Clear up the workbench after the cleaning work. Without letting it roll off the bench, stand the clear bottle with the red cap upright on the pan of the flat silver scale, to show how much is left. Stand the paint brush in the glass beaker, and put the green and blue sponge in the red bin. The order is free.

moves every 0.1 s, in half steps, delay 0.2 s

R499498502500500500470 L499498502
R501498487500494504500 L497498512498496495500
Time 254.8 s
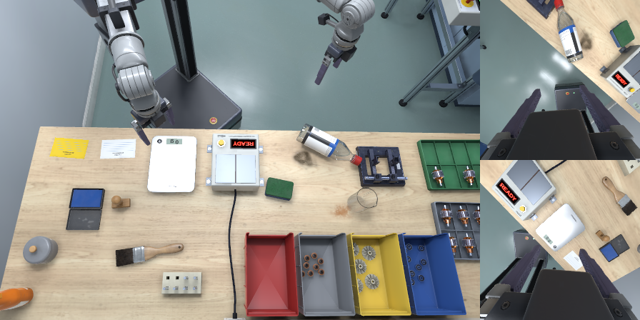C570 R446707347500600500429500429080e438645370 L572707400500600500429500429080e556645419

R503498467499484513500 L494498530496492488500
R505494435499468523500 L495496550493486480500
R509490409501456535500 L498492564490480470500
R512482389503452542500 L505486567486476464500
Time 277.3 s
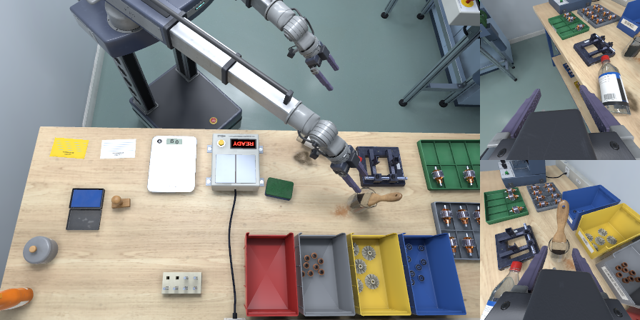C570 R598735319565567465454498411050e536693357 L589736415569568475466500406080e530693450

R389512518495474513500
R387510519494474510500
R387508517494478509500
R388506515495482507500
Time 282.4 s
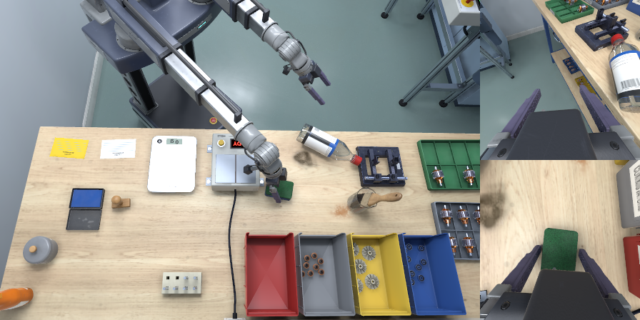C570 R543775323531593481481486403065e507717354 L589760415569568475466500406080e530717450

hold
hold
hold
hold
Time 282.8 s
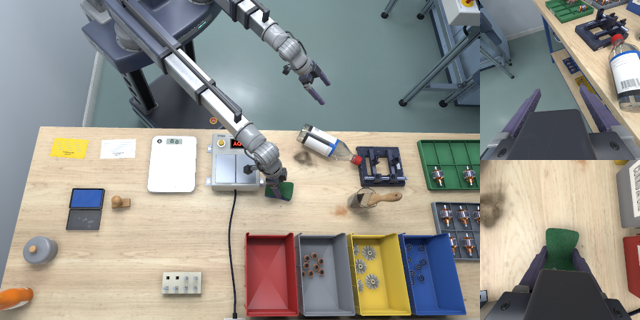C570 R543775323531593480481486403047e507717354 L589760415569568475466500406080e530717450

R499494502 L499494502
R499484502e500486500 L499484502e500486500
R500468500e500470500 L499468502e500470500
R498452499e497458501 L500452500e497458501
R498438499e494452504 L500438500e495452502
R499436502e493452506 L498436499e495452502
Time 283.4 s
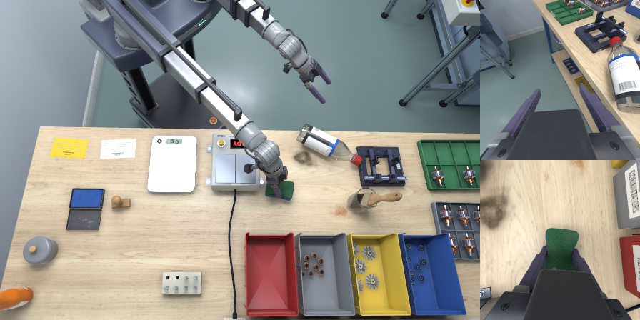C570 R543769323531593480481486403047e507712354 L589753415569568475466500406080e530712450

R499438502e496452505 L497440501e495452502
R500440500e499452502 L499444502e497452501
R500440500e500452500 L499446502e500452500
R500440500e500452500 L499444502e500452500
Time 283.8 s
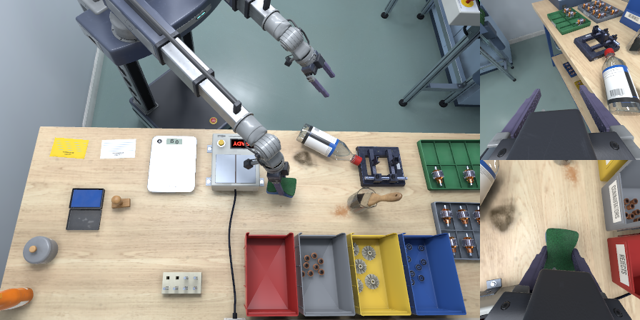C570 R543759323532592480480486403047e506702354 L589743415570567475466500406080e529702450

R499444502e500452500 L499448502e500452500
R499454502e506454496 L500458500e505454498
R499470502e505470498 L500472500e505470498
hold
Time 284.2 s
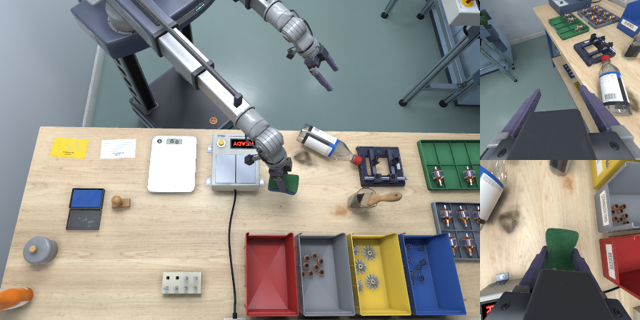C570 R543749323531593480481486403047e506692354 L589734415569568475466500406080e530692450

hold
R496500499498502499500
R486496486494510500500
R474490472487522501500
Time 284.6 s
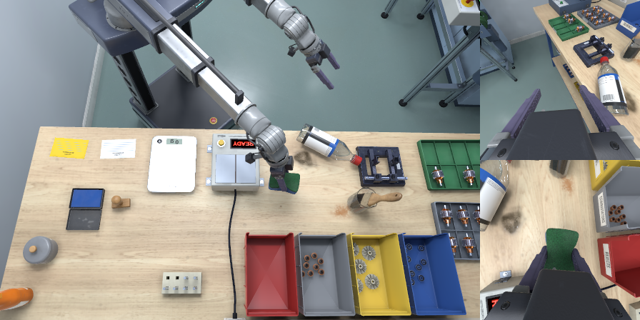C570 R542749323531593479480485403047e506690354 L589733415569568475466500406080e530690450

R459484451478534500500
R449476434471542497500
R444466415468546494500
R451462403467544491500
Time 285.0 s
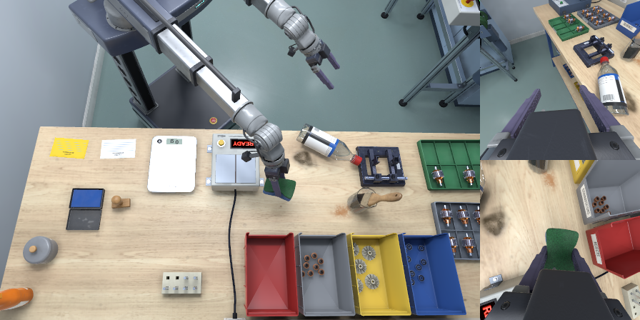C570 R536746314525589462461474412047e503690356 L589733415569568475466500406080e530690450

R466462392471538491500
R480464384475530492500
R492470380479524494500
R498474383484520496500
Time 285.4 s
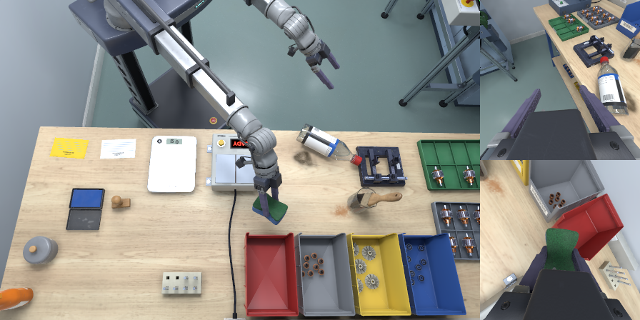C570 R528740292517578440438462432047e501690349 L589733415569568475466500406080e530690450

R502480382489516496500
R502484382491514496500
R502488397493510497500
R501490416496508499500
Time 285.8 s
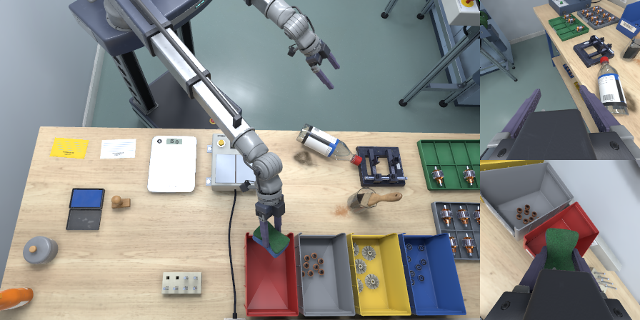C570 R529736266511572432428458444047e506690331 L589733415569568475466500406080e530690450

R500494442 L499498502
R499494459498502499500
R499494480498502499500
R499496493
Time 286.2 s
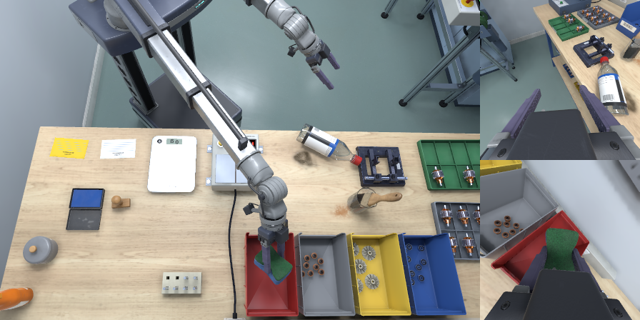C570 R529735254510571430426458447047e508690319 L589733415569568475466500406080e530690450

hold
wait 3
R499504502e502508501 L499506502e500508500
R499518502e502520501 L499518502e500520500
R499534502e502536501 L499534502e500536500
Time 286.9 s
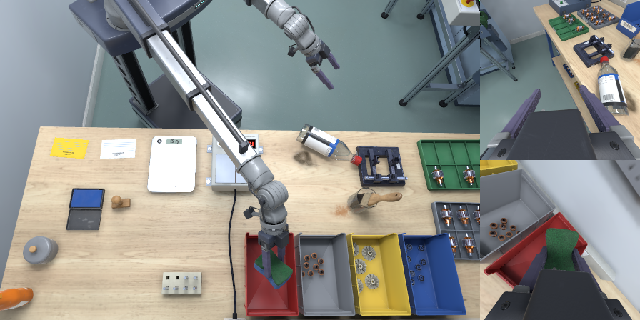C570 R529735254510571430426458447047e508691318 L589733415569568475466500406080e530691450

R499546502e501544496 L500546500e503544499
R499558502e503548493 L500558500e506548496
R500560500e503548493 L499560502e506548496
R500558500e502548494 L499558502e505548498
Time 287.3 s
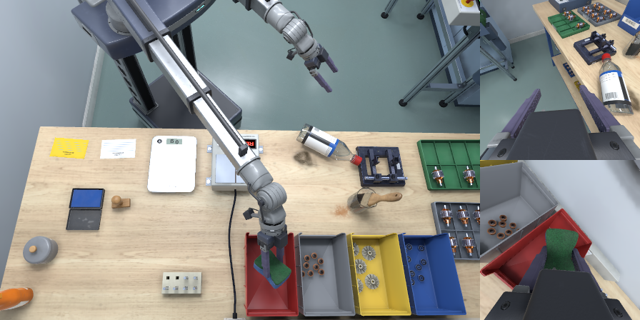C570 R529743254510571430426458447047e508699318 L589741415569569475466500406080e530699450

R499552502e501548498 L499552502e500548500
R499550502e500548500 L499552502e500548500
R499552502496500500500e501548498 L499554502e500548500
R499552502e501548498 L499552502e500548500
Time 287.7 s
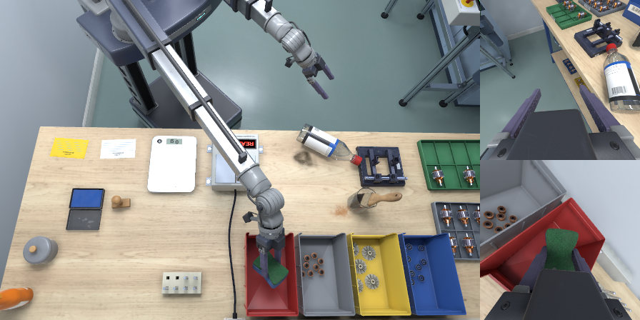C570 R529753254509572432426459446047e509709317 L589752415568570476466500406080e531709450

R499552502e501548498 L499552502e500548500
R499548502e499548502 L499548502e498548499
R499538502e500548506 L499540502e495548502
R499524502e500532506 L499524502e495532502
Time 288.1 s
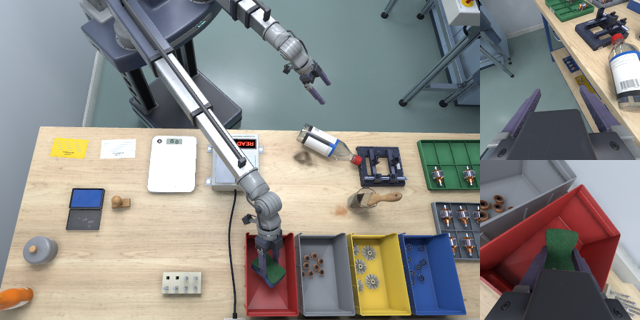C570 R529765254509572431426458447047e509719317 L589763415568569476466500406080e530719450

hold
hold
hold
hold
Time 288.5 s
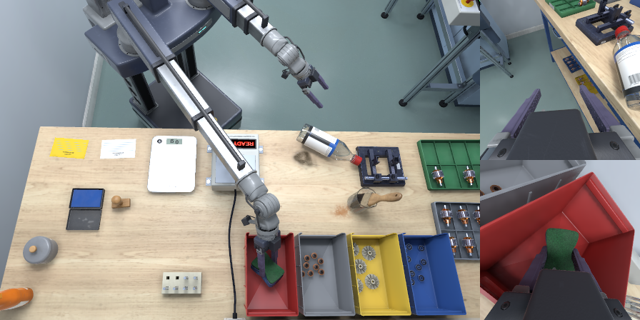C570 R529768254509571430426458447047e509723318 L589766415569568475466500406080e530723450

R500498500500500500525
hold
hold
hold
R499496502
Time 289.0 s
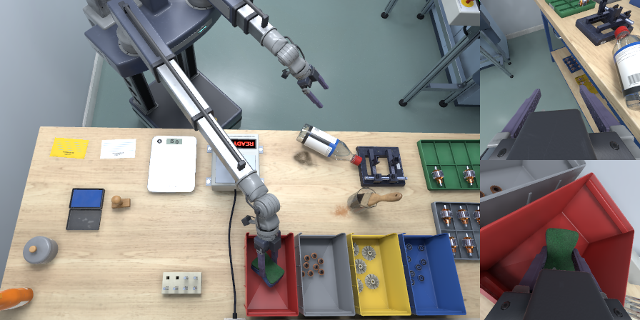C570 R529768254509571430426458447055e509723318 L589766415569568475466500406080e530723450

hold
hold
hold
R499494502 L500496500
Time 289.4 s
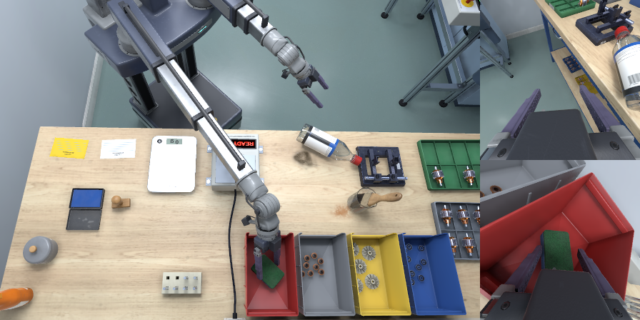C570 R529768254509571430426458447072e509723318 L589766415569568475466500406080e530723450

R499484502e500486500 L500484500e500486500
R499466502e500470500 L499468502e500470500
R499450502e499458502 L497450501e497458501
R499438502e498452506 L497438501e495452502
R499434502e497450507 L499436502e495450502
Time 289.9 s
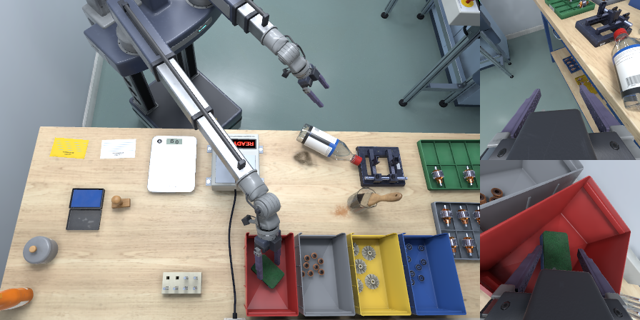C570 R529764254509571430426458447072e509718318 L589762415569568475466500406080e530718450

R499438502e499452504 L499440502e497452501
R500442500e499452502 L499444502e500452500
R500444500e500452500 L499444502e500452500
R500448500e499452497 L500450500e503452499
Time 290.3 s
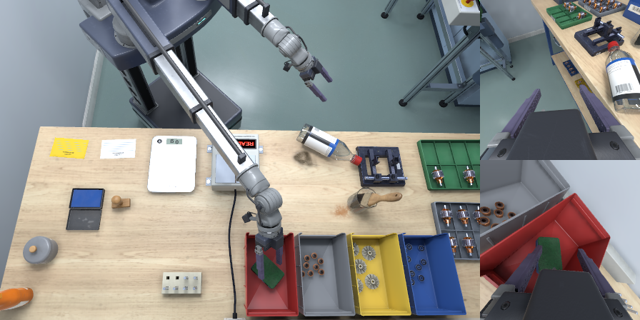C570 R529752254509570429426457448072e509708319 L589750415570567475466500406080e529708450

R499462502e500460496 L500462500e505460498
R499480502
L499494502
hold
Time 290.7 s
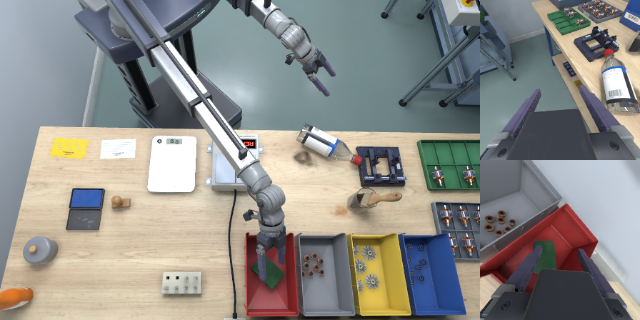C570 R529745254509571430426458447072e509700318 L589743415569568475466500406080e530700450

hold
hold
R488494525499498497500 L500498496
R473492552498498495500 L501498487500502500500
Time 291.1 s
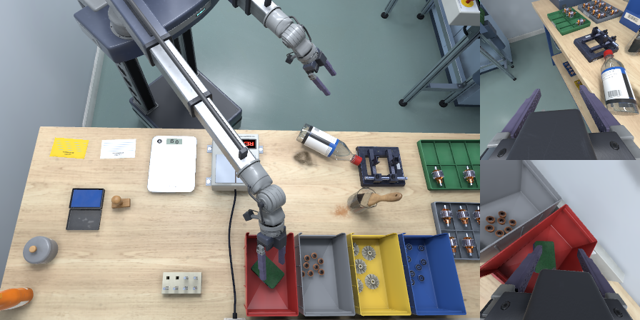C570 R529745254509571430426458447072e509700318 L589743415569568475466500406080e530700450

R457488580497498490500 L499498476
R446486597495496485500 L499496465500504500500
R440482601495496481500 L500498457500504500500
R433478596494498478500 L501498449500506500500
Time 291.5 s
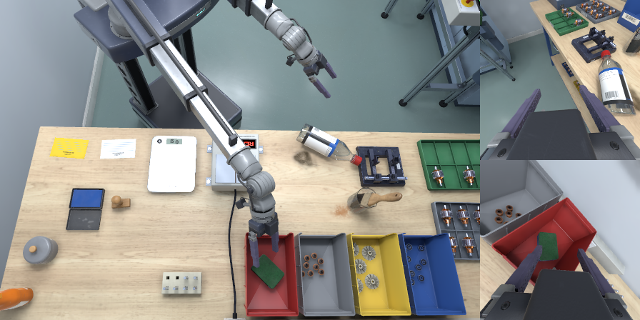C570 R522744267515569429425461447072e498700333 L589743411568568475465500406080e530700446

R426470578490500472500 L500498431500508500500
R414458558487502467500 L496498412500510500500
R403450515485508462500 L494498403500510500500
R396446475483512461500 L491498404500510500500
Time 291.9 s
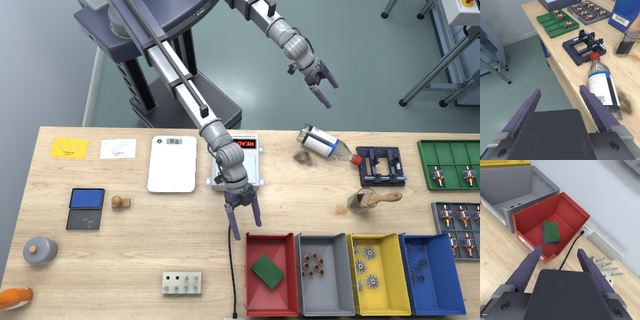C570 R504737284529558424418474449072e476700352 L589743395567568471459501409080e532700435

R392446448484516465500 L490498412499510502500
R391450439483518472500 L490498423499508502500
R390454441486518477500 L491498436500506500500
R389456443485518479500 L490496444500506500500
